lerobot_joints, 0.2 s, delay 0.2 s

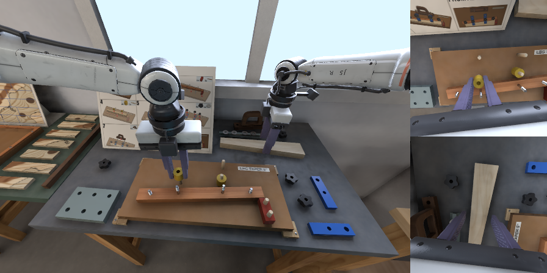R joints 110 25 -125 71 -63 73 -48, 570 -205 36, 0 0 -100, -99 12 0, 70. L joints 116 26 -111 109 109 -75 79, 399 85 76, 0 0 -100, 6 -100 0, 26. Torso joints 324. Base. Camera 153 3 440, 74 3 -67, 3 -100 0
{"right_j1.pos": 109.8, "right_j2.pos": 25.2, "right_j3.pos": -125.2, "right_j4.pos": 70.5, "right_j5.pos": -63.2, "right_j6.pos": 72.8, "right_j7.pos": -47.6, "right_grip.pos": 55, "left_j1.pos": 115.9, "left_j2.pos": 26.4, "left_j3.pos": -110.9, "left_j4.pos": 109.5, "left_j5.pos": 109.3, "left_j6.pos": -74.9, "left_j7.pos": 79.4, "left_grip.pos": 21, "t1.pos": 324.4, "forward.pos": 0.0, "left.pos": 0.0, "turn_left.pos": 0.0}

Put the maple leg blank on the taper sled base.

{"right_j1.pos": 109.3, "right_j2.pos": 25.3, "right_j3.pos": -125.3, "right_j4.pos": 70.8, "right_j5.pos": -63.6, "right_j6.pos": 72.0, "right_j7.pos": -47.4, "right_grip.pos": 23, "left_j1.pos": 115.9, "left_j2.pos": 26.4, "left_j3.pos": -110.9, "left_j4.pos": 109.4, "left_j5.pos": 109.3, "left_j6.pos": -75.0, "left_j7.pos": 79.4, "left_grip.pos": 0, "t1.pos": 324.5, "forward.pos": 0.0, "left.pos": 0.0, "turn_left.pos": 0.0}
